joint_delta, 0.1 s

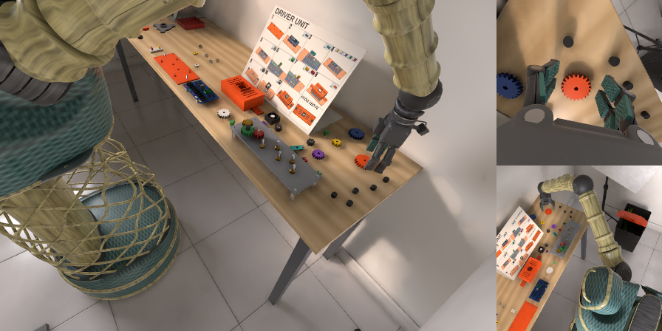R joints 129 34 -5 80 -24 -46 43, 780 -614 34, 0 0 -100, -84 -55 0, 75. Torso joints 564. Base. Camera 128 -789 568, 42 50 -75, 81 -58 7

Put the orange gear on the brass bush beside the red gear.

R494501501500500506499500 B500500500
